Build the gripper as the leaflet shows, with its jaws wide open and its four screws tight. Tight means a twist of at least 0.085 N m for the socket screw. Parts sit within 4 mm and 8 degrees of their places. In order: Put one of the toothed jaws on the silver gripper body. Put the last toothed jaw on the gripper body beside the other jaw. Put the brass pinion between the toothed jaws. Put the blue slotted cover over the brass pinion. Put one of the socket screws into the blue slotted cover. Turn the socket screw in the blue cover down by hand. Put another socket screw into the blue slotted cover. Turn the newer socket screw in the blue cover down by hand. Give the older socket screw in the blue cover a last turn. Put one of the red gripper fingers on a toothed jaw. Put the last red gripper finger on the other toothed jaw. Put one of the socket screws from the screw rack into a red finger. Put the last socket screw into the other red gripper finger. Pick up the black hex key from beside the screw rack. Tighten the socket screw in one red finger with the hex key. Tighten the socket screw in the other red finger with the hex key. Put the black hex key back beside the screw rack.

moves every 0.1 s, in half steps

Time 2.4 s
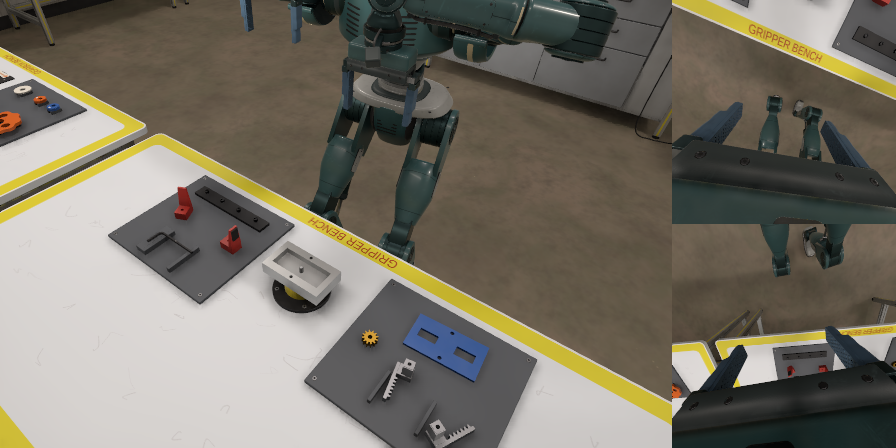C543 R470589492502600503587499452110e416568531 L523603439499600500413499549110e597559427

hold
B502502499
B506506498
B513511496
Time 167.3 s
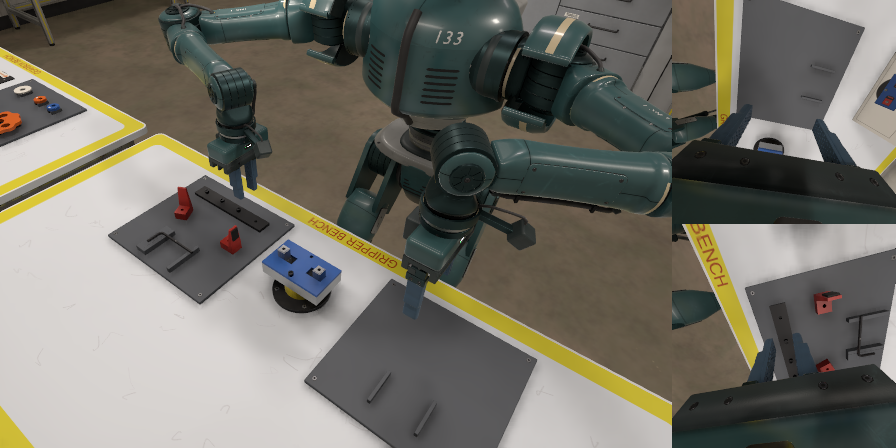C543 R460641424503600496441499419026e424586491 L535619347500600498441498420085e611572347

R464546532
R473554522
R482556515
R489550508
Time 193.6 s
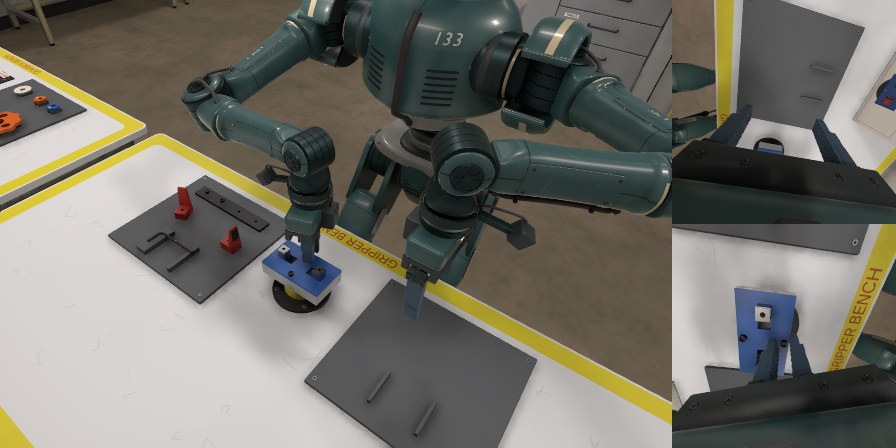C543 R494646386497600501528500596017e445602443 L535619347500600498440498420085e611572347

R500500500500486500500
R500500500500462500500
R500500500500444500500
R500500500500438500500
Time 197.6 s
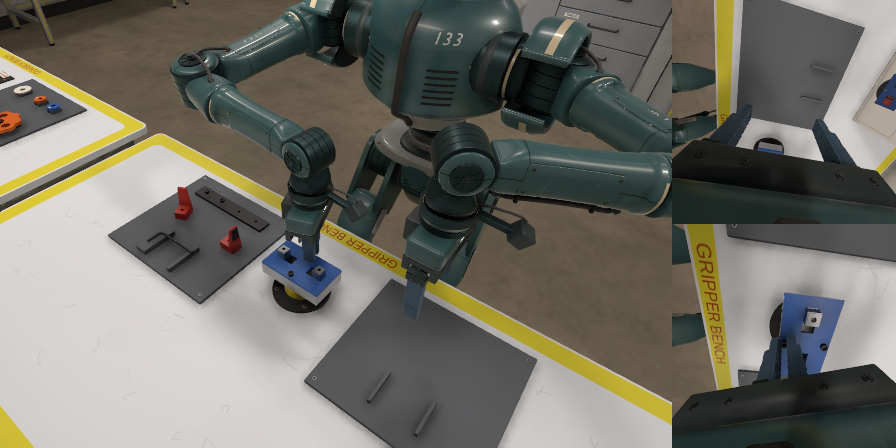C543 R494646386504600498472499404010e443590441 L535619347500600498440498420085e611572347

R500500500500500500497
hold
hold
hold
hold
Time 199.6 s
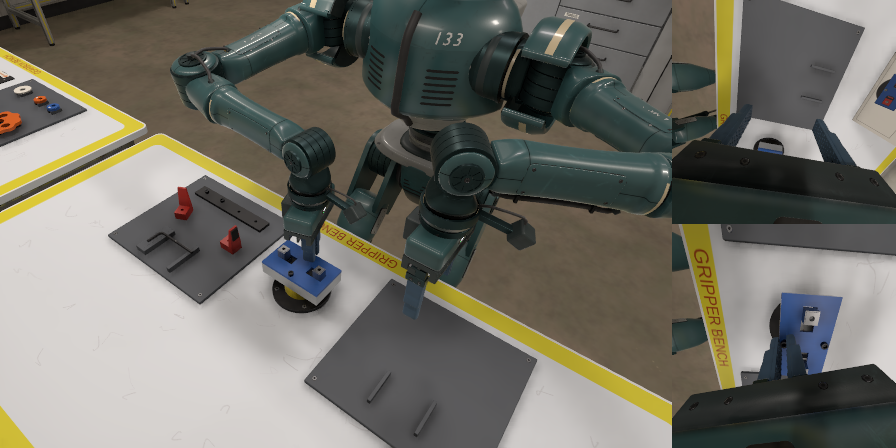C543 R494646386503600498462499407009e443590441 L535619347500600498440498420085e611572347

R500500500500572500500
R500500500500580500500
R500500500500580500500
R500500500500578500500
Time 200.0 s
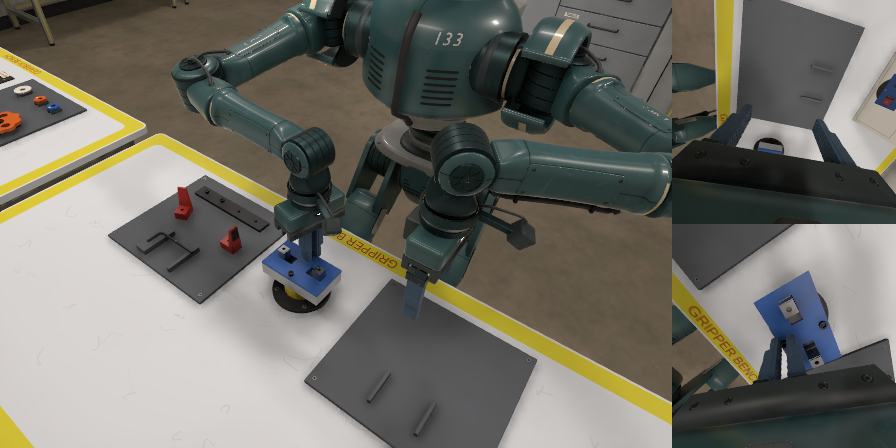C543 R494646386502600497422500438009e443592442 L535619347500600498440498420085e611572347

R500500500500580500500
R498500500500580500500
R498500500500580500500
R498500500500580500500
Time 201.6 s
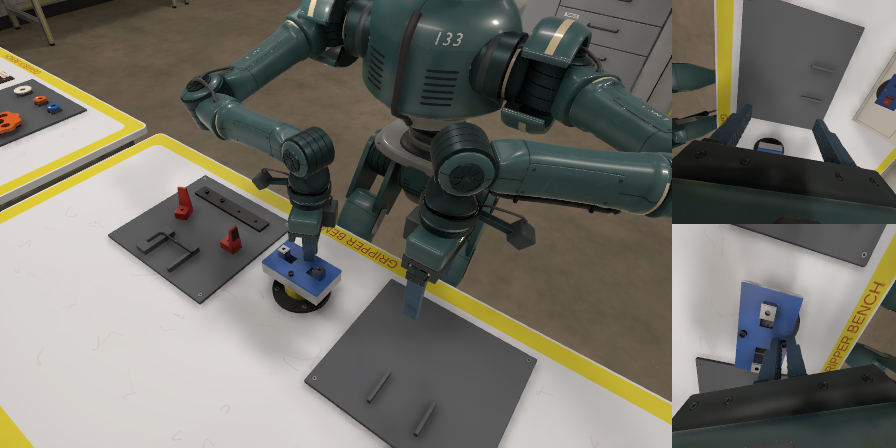C543 R494646386497600500521500598009e445602443 L535619347500600498440498420085e611572347

R500500500500530500500
hold
hold
R500500500500500500508
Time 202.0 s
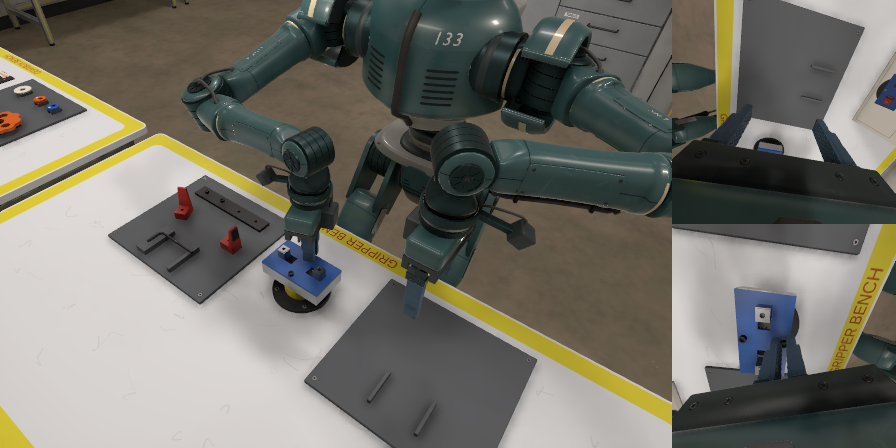C543 R494646386497600501528500596009e445603443 L535619347500600498440498420085e611572347

hold
hold
hold
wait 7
R500500500500486500500
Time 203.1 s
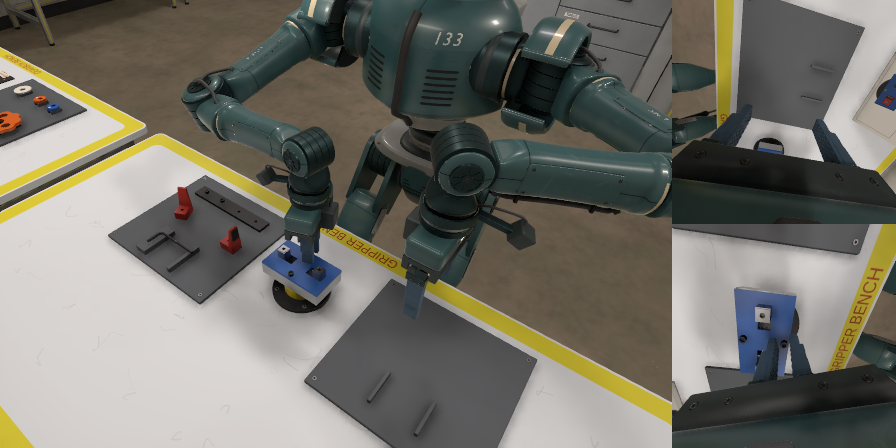C543 R494646386497600501527500596017e445603443 L535619347500600498440498420085e611572347

R500500500500462500500
R500500500500444500500
R500500500500438500500
R500500500500438500500
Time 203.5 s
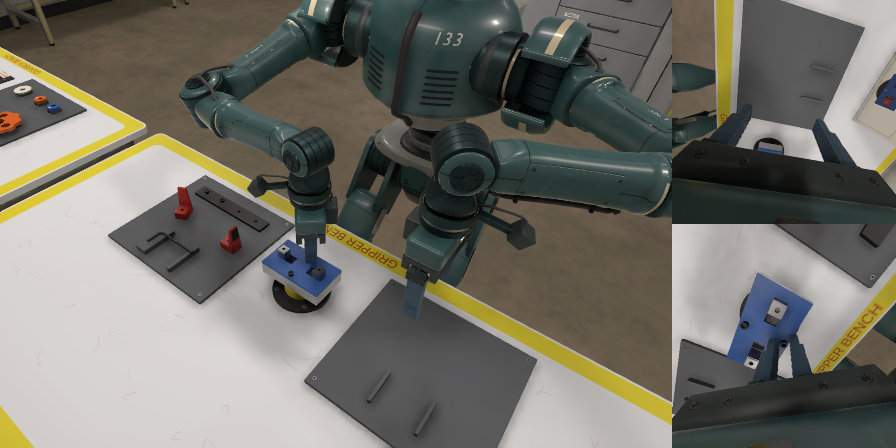C543 R494646387497600500493500600017e445601443 L535619347500600498440498420085e611572347

R500500500500438500500
R500500500500438500500
R500500500498438500500
R500500498498438500500
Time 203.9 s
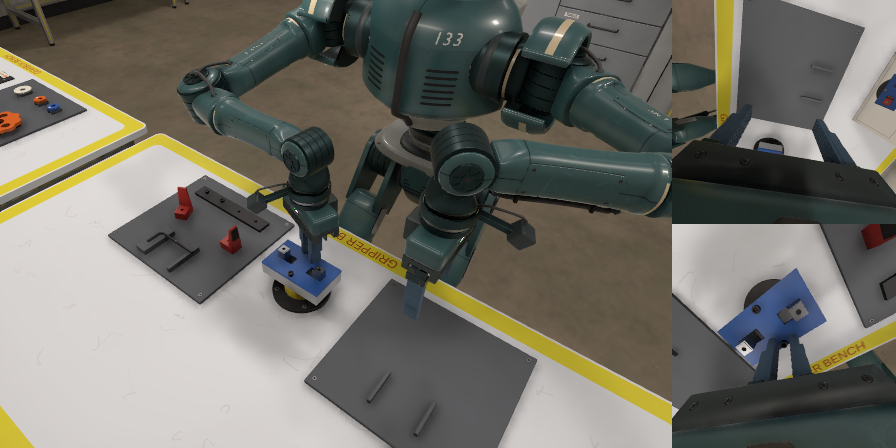C543 R494646387498600497444501583017e444599443 L535619347500600498440498420085e611572347

R500500500500440502500
R500500500500438502500
R502500500500438500500
R500500500500438500500
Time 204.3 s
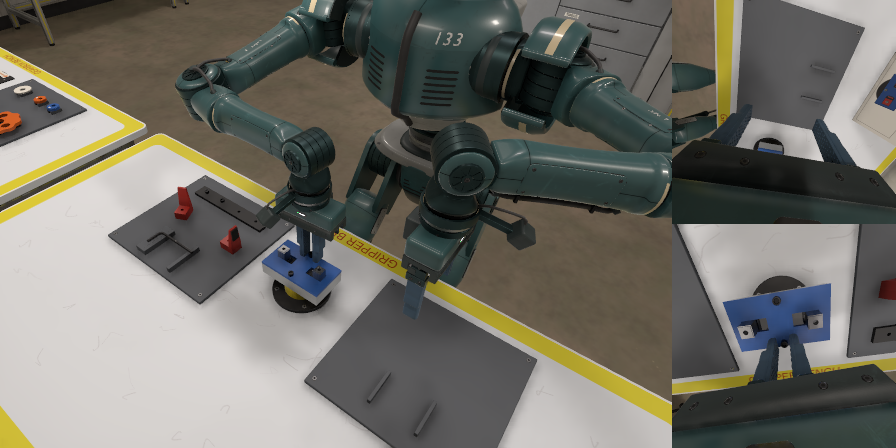C543 R494646386498600496413500549017e444597442 L535619347500600498440498420085e611572347

R500500500500438500500
R500500500500438500500
R500500500500438500500
R498500500500438500500
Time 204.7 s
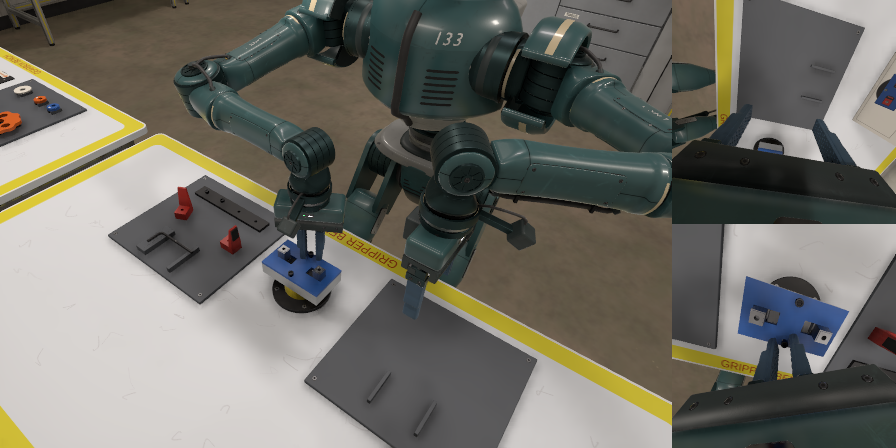C543 R494646387500600496400500504017e443595442 L535619347500600498440498420085e611572347

R498500500500438500500
R500500500500438500500
R500500500500440500500
R500500500500440500500
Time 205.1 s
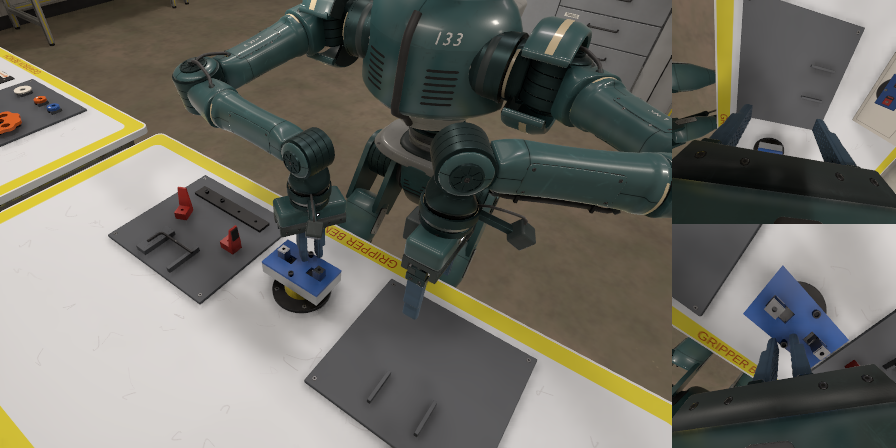C543 R494646387501600496407500464017e443593442 L535619347500600498440498420085e611572347

R500500500500438500500
R500500500500438500500
R500500500500438500500
R500500500500438500500
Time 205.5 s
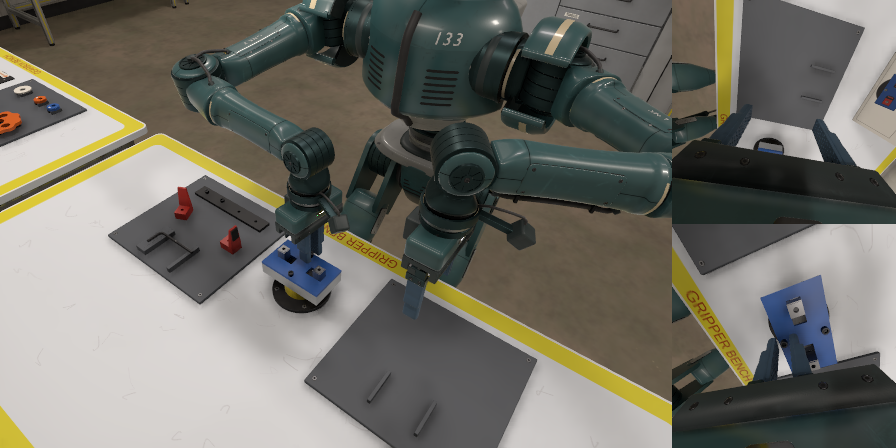C543 R494646387503600497437500423017e443592442 L535619347500600498440498420085e611572347

R500500500500438500500
R502500500500438500500
R502500500500452500500
R500500500500476500500
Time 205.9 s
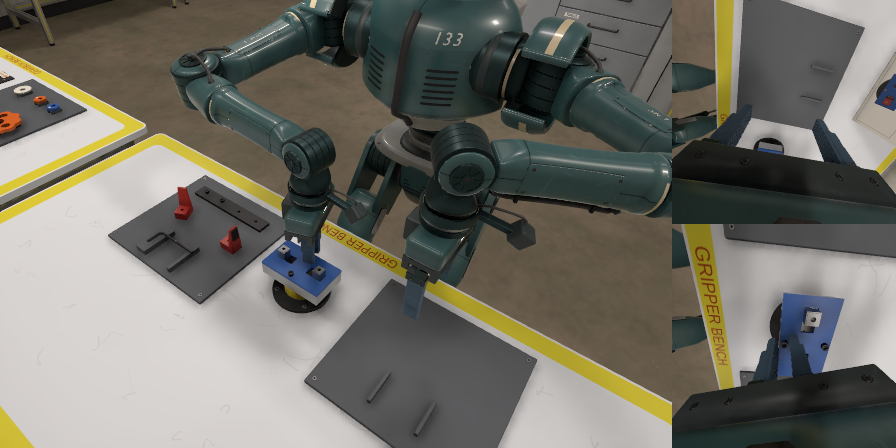C543 R494646387504600498469500405017e443590441 L535619347500600498440498420085e611572347

hold
hold
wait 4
R500500500500500500496
hold
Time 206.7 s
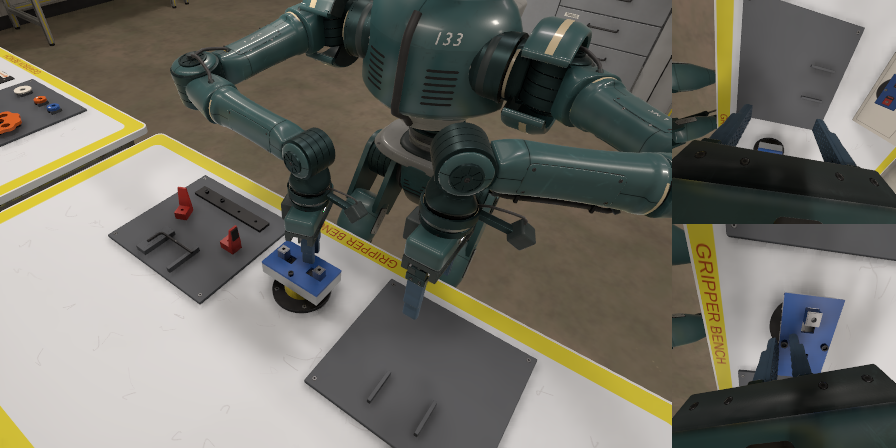C543 R494646387504600499471500404017e443590441 L535619347500600498440498420085e611572347

R500500500500500500497
hold
R500500500500500500497
hold
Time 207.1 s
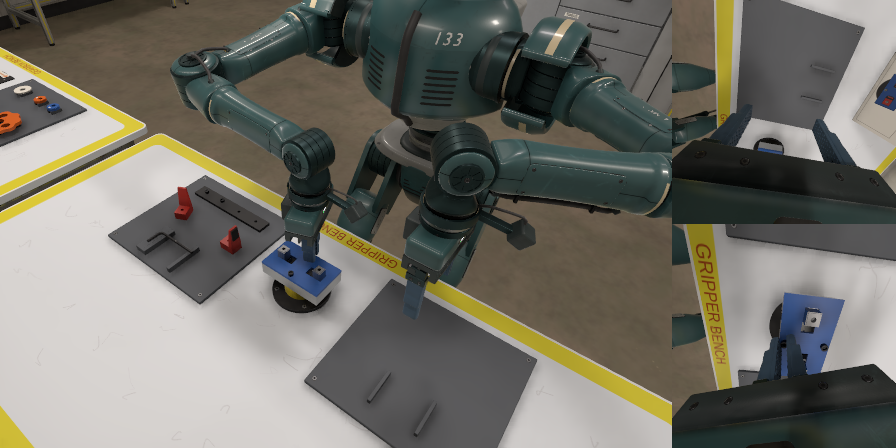C543 R494646386504600499471500404009e443590441 L535619347500600498441498420085e611572347

hold
hold
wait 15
R500500500500518500500
R500500500500550500500
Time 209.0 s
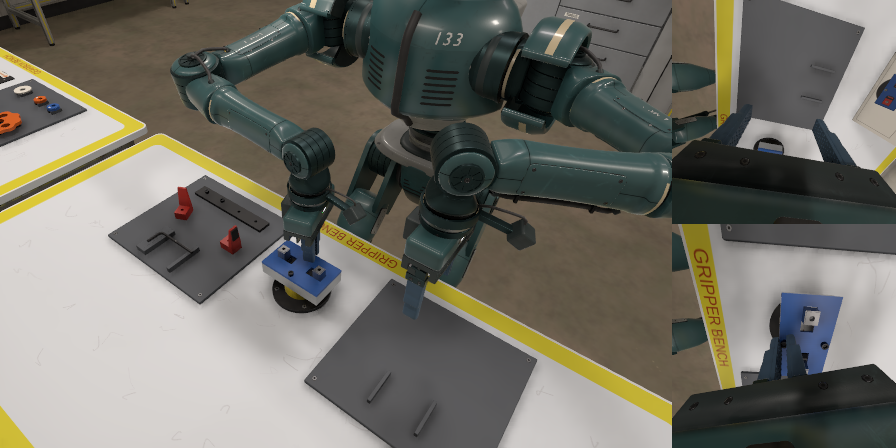C543 R494646386504600498462500408009e443591441 L535619347500600498440498420085e611572347

R500500500500572500500
R500500500500578500500
R500500500500580500500
R500500500500580500500
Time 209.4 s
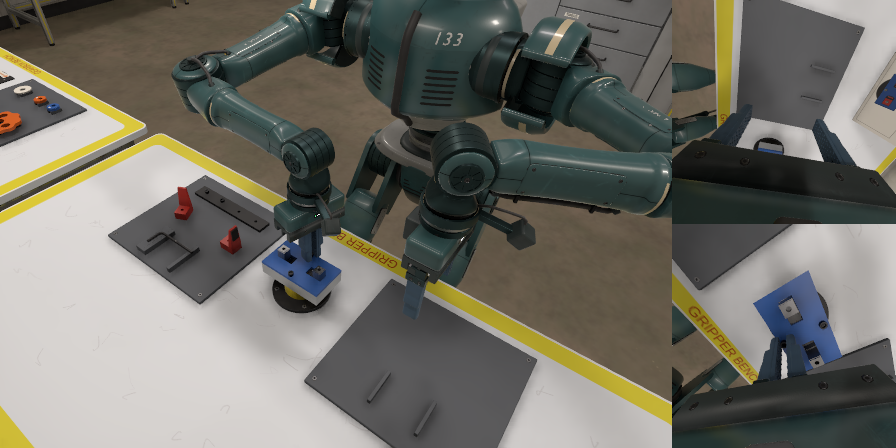C543 R494646386502600497417500444009e443592442 L535619347500600498440498420085e611572347

R500500500500580500500
R500500500500580500500
R500500500500580500500
R500500500500580500500
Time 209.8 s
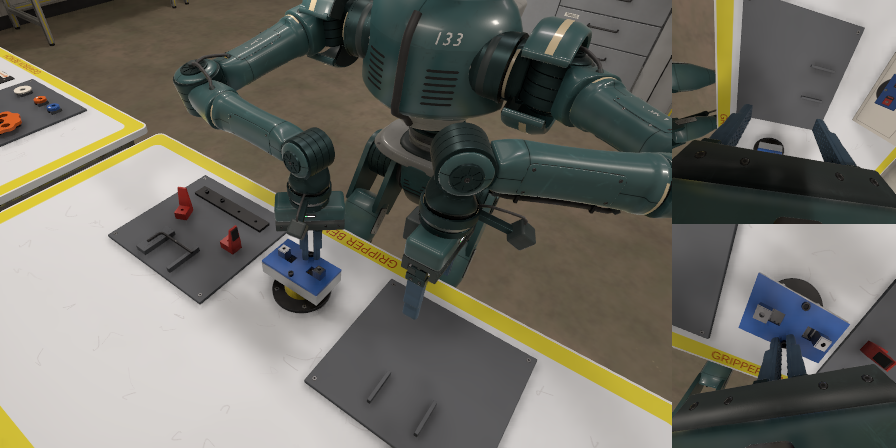C543 R494646386500600496400500493009e443594442 L535619347500600498440498420085e611572347

R500500500500580500500
R500500500500580500500
R500500500500580498500
R500500500500580498500
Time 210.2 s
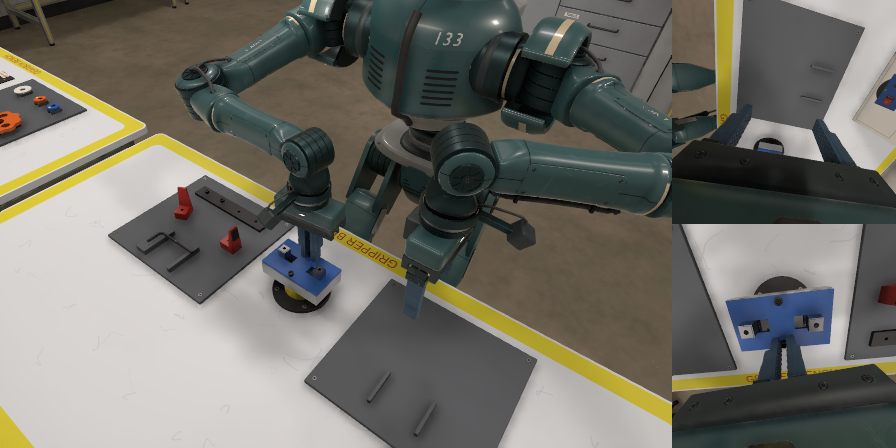C543 R494646386498600496413500550009e444597442 L535619347500600498441498420085e611572347

R500500500500582500500
R500500500500568500500
R500500500500548500500
R500500500500532500500
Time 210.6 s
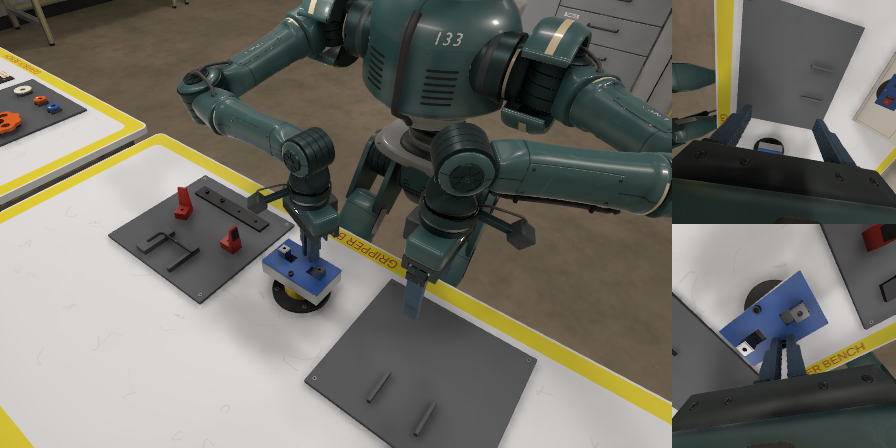C543 R494646386497600498450500587009e444599443 L535619347500600498440498420085e611572347

R500500500500526500500
R500500500500526498500
R500500500500526500500
R500500500500526500500
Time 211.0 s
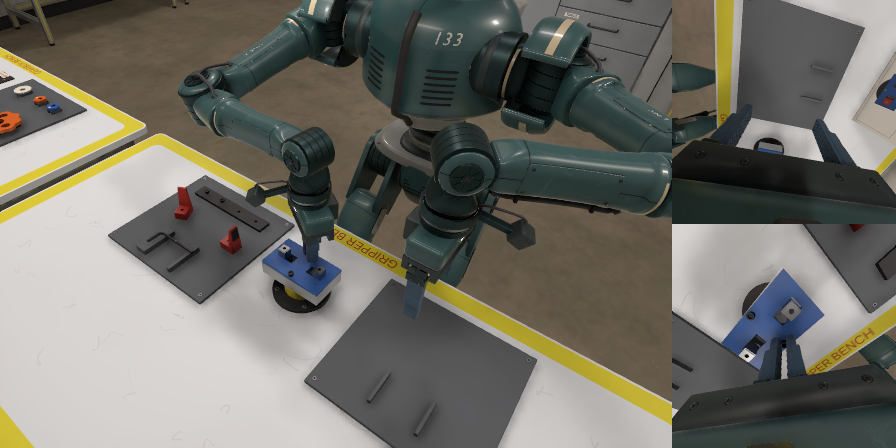C543 R494646386496600498468500595009e444599443 L535619347500600498440498420085e611572347

R500500500500526500500
R500500500500526500500
R500500500500538500500
R500500500500560498500
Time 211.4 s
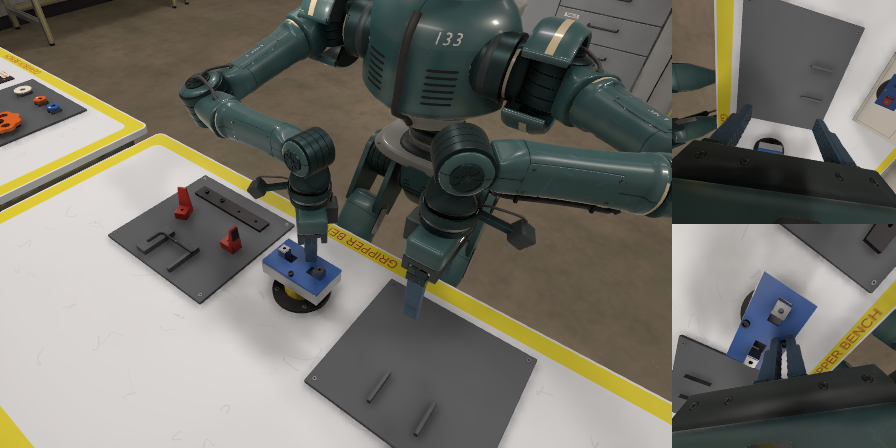C543 R494646386496600499494501600009e445601443 L535619347500600498441498420085e611572347

R500500500500576498500
R500500500500562500500
R500500500500530500500
hold
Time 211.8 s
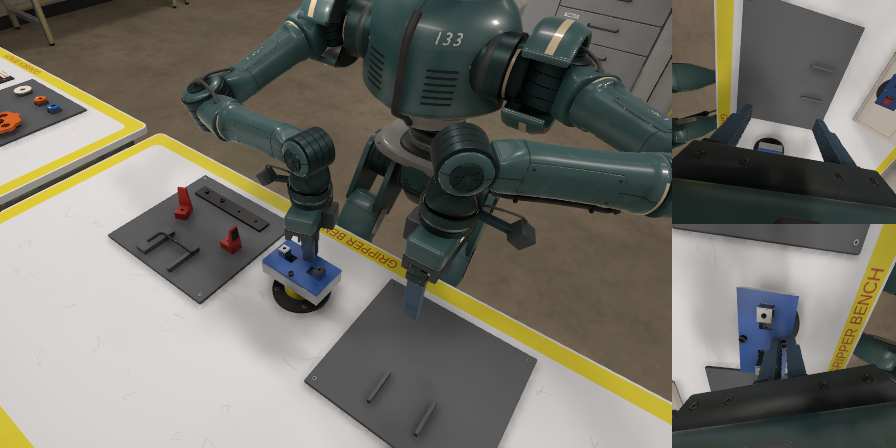C543 R494646386497600500528501596009e445603443 L535619347500600498440498420085e611572347

hold
R500500500500500500508
hold
hold
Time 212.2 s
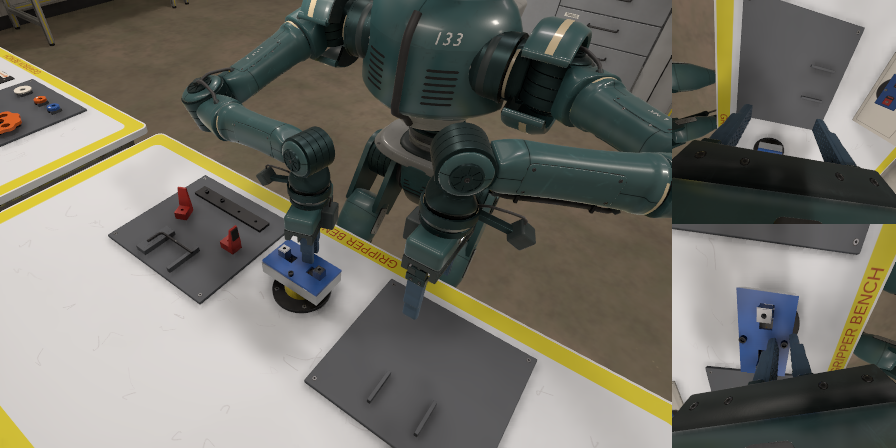C543 R494646386497600500529501596017e445603443 L535619347500600498440498420085e611572347

hold
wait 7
R500500500500486500500
R500500500500462500500
R500500500500444500500
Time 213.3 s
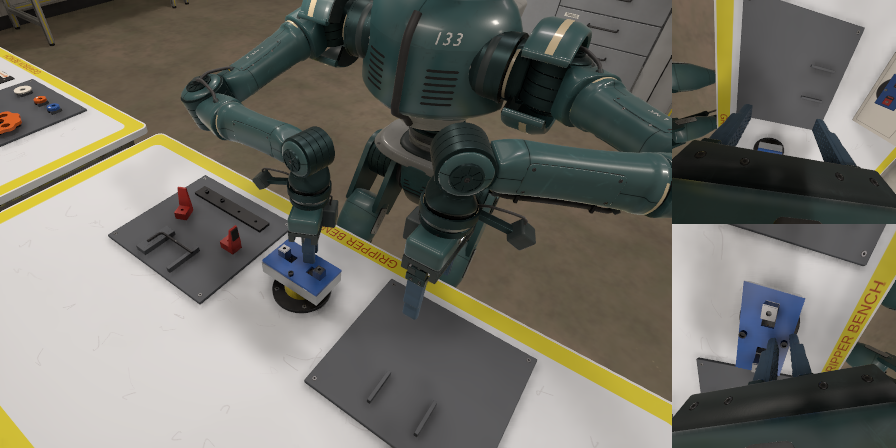C543 R494646386497600500516501599017e445602443 L535619347500600498440498420085e611572347

R500500500500438500500
R500500500500438500500
R500500500500438500500
R500500500500438500500
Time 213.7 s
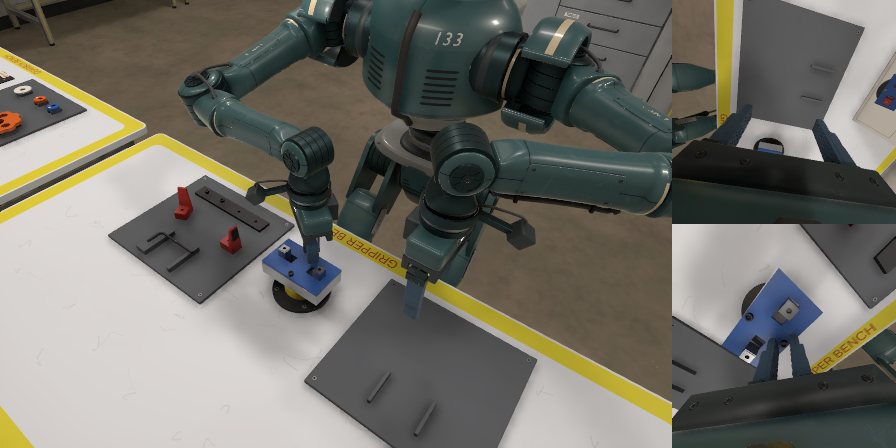C543 R494646387497600498465501594017e444600443 L535619347500600498440498420085e611572347

R500500500498438500500
R500500498498438500500
R500500498500438502500
R500500500500438502500
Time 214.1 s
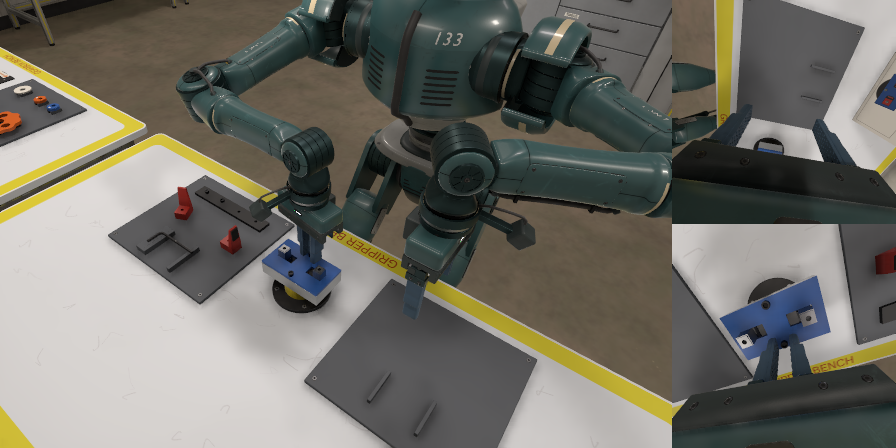C543 R494646386498600497426500568017e444598443 L535619347500600498440498420085e611572347

R500500502500438500500
R500500500500438500500
R500500500500438500500
R502500500500438500500
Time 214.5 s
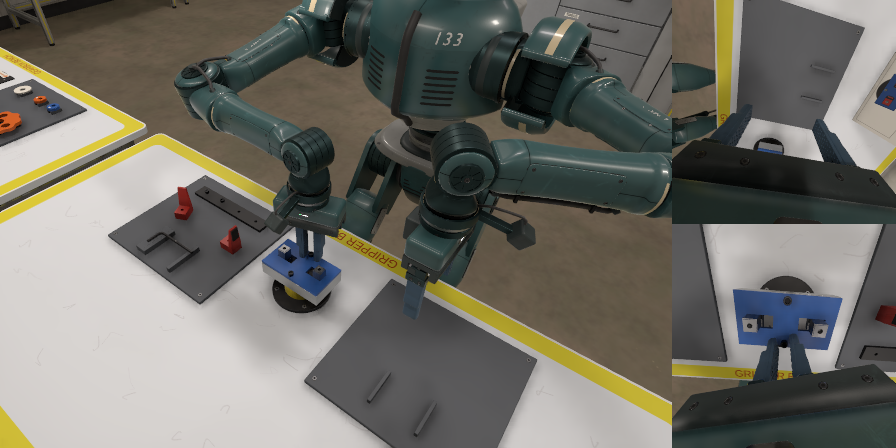C543 R494646387499600496404500528017e443596442 L535619347500600498440498420085e611572347

R500500500500438500500
R500500500500438500500
R498500500500438500500
R498500500500438500500
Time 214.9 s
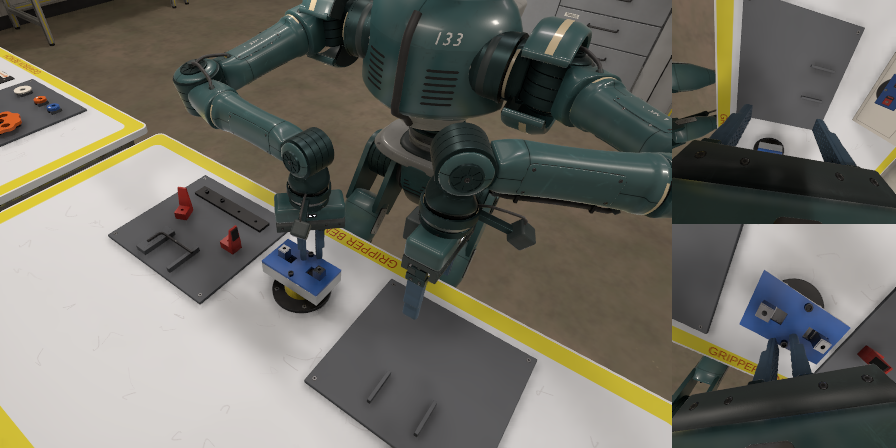C543 R494646387501600496402500481017e443594442 L535619347500600498440498420085e611572347

R500500500500438500500
R502500500500440500500
R500500500500438500500
R500500500500438500500
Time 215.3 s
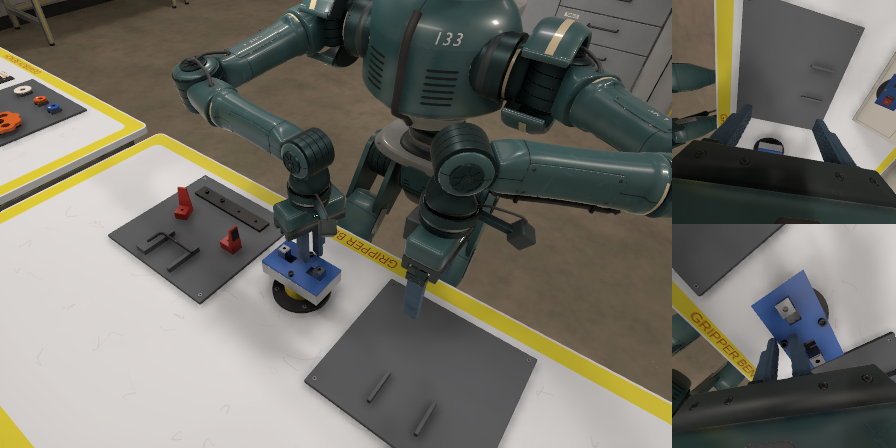C543 R494646387503600497421500439017e443593442 L535619347500600498440498420085e611572347

R498500500500438500500
R500500500500438500500
R500500500500438500500
R500500500500438500500
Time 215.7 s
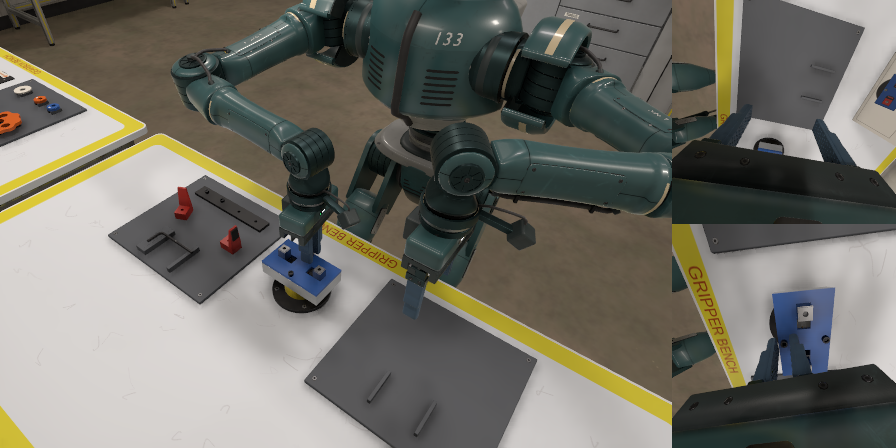C543 R494646387504600498456500410017e443591441 L535619347500600498440498420085e611572347

R500500500500452500500
hold
R500500500500494500500
hold
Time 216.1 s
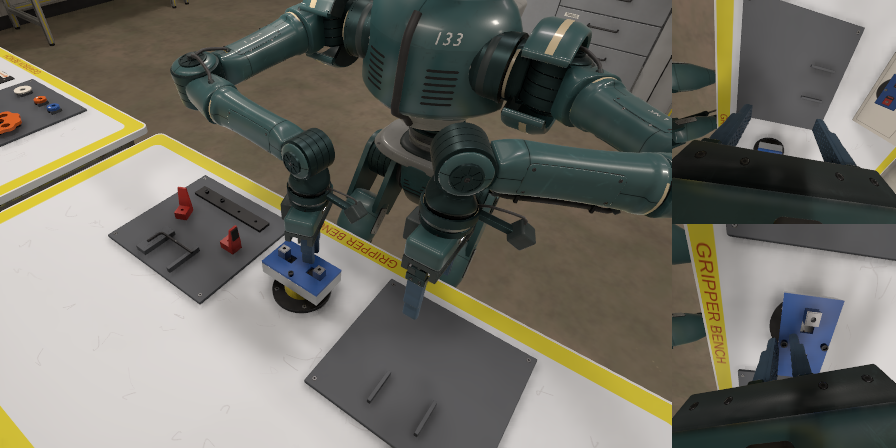C543 R494646387504600499472500404017e443590441 L535619347500600498440498420085e611572347

hold
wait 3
R500500500500502500496
hold
R502500500500500500496
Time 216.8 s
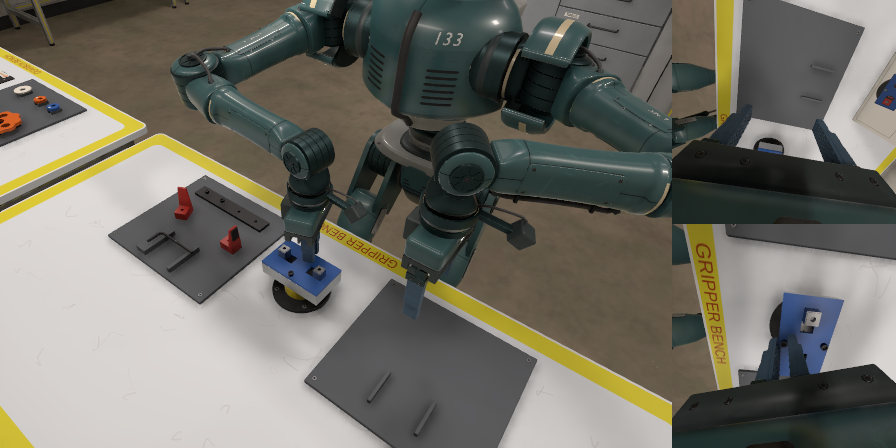C543 R494646387504600499471500404010e443590441 L535619347500600498440498420085e611572347

hold
R500500500500500500497
hold
hold
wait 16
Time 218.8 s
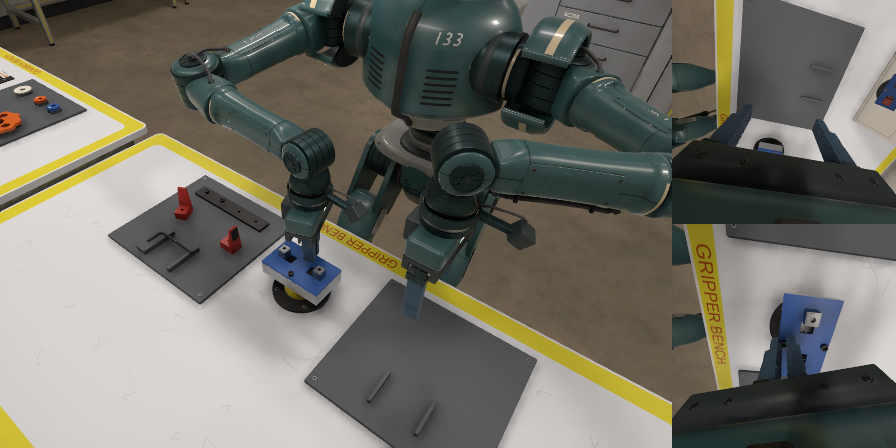C543 R494646386504600499471500404009e443591441 L535619347500600498440498420085e611572347

R500500500500518500500
R500500500500550500500
R500500500500572500500
R500500500500578500500
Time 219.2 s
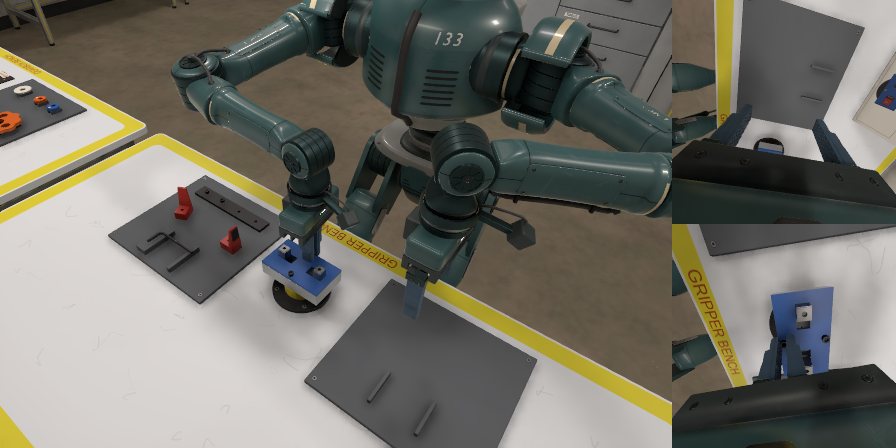C543 R494646386503600498443500418009e443591441 L535619347500600498440498420085e611572347

R500500500500580500500
R500500500500580500500
R500500500500580500500
R500500500500578500500
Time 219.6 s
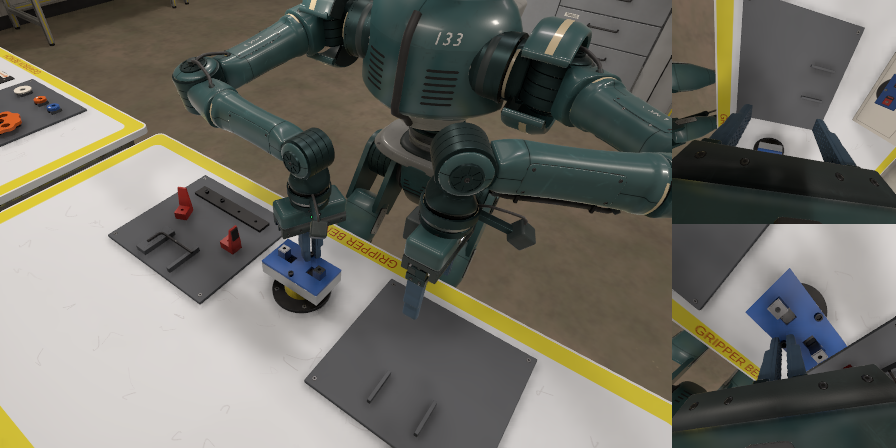C543 R494646386502600496410500457009e443593442 L535619347500600498440498420085e611572347

R500500500500580498500
R500500500500580498500
R500500500500580500500
R500500500500580500500
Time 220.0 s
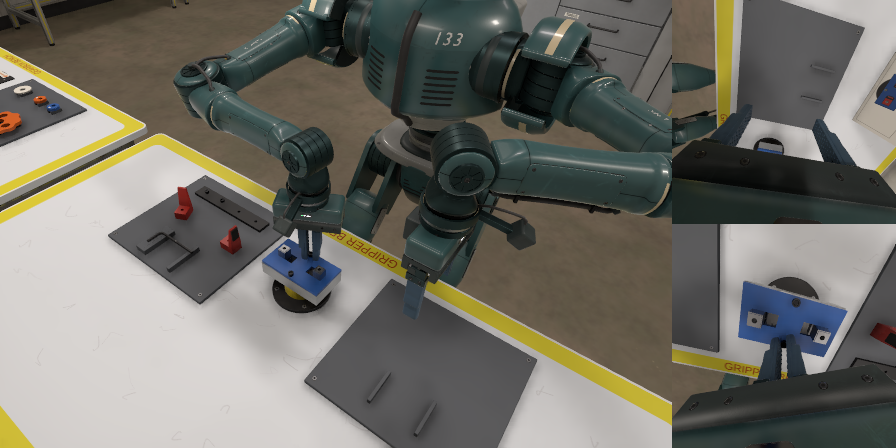C543 R494646386500600496403501523009e443595442 L535619347500600498440498420085e611572347

R500500500500568500500
R500500500500546500500
R500500500500532500500
R500500500500528498500
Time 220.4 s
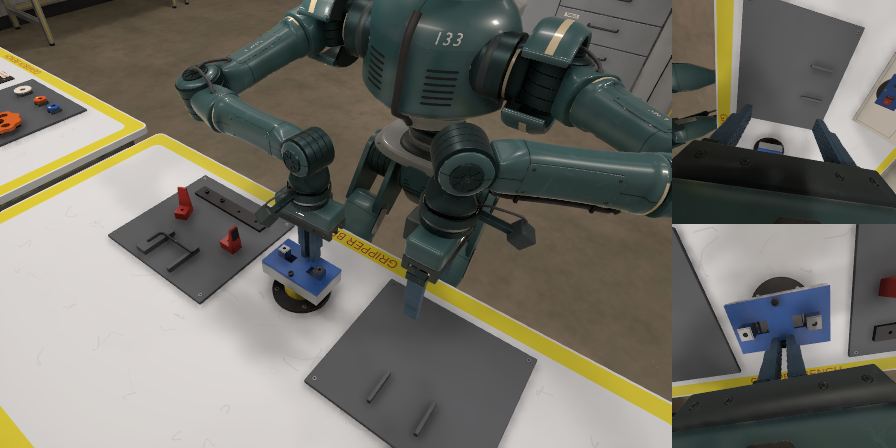C543 R494646386498600496419501558009e443597443 L535619347500600498440498420085e611572347

R500500500502526498500
R500500500502526500500
R500500500500526500500
R500500500500526500500
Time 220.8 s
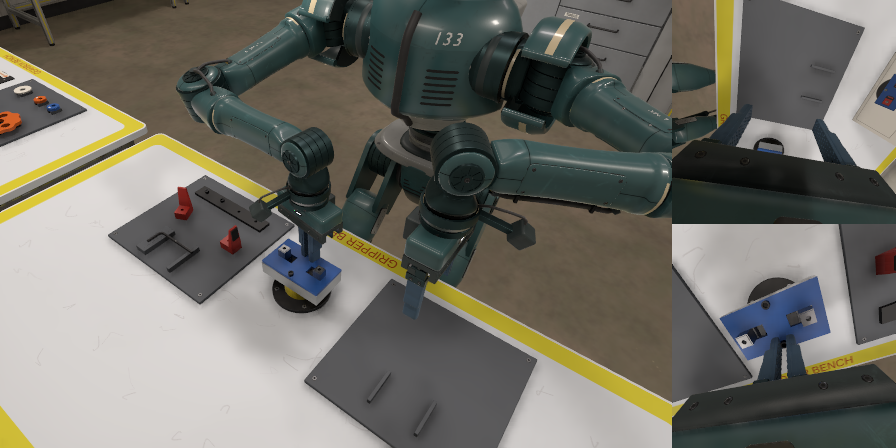C543 R494646386498600497430500572009e444598443 L535619347500600498440498420085e611572347

R500500500500526500500
R500500500500538500500
R500500500500560500500
R500500500500574500500
